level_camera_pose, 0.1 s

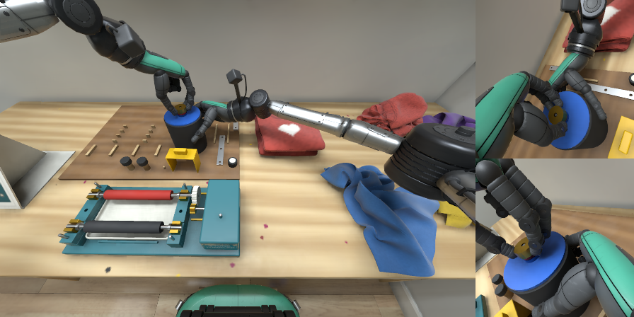R -147 299 375, -77 45 -44, -50 0 87, 95, tips 15 -11 123, 21 100 126, 4 99 126, -12 97 122, -28 94 107. L -148 226 369, -1 100 0, -67 -1 -74, 22, tips 15 -27 124, 24 -63 125, 6 -65 125, -10 -41 60, -21 -40 55. Base. Head 0 34. Camera 374, 0 76 65, 100 0 0
R463575344423545456450500587095t500500500i500500500m500500500r500500500l500500500 L463557342499600500433499426022t500500500i500500500m500500500r500500500l500500500 B500500500 E500500

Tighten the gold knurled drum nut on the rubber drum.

R463575344423545456450500587080t497539500i500472503m500477499r501492501 L463556342500600500407500464008t500486496i499506498m500506498r500500498l500500499
